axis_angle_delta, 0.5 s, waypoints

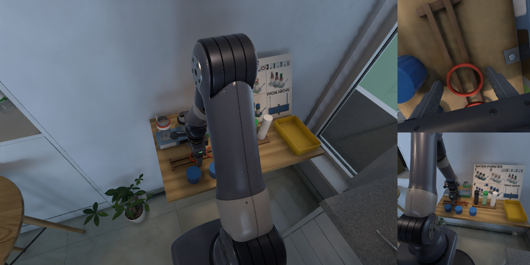R 456 4 21, 0 0 -100, 100 -1 0, 74. Base. Head -17 50. Camera 15 131 719, 62 -19 -76, -30 -95 0

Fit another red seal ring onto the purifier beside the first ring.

position: 0.1 0.0 0.0; gripper: 6.6
base: 0.0 0.0 0.0
